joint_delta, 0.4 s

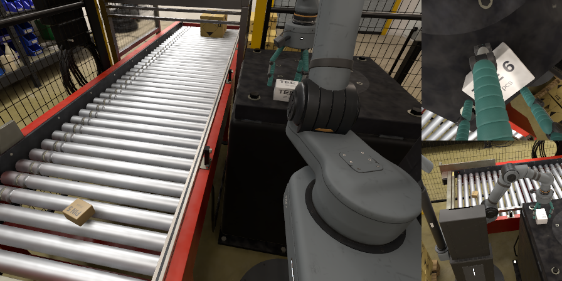R joints 69 20 20 98 -20 74 -15, 126 -500 282, 0 1 -100, -100 7 0, 107. Torso joints 630. Base. Camera 262 271 622, 13 -77 -63, -98 -18 2

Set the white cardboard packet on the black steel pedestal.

R498505501515510478504453
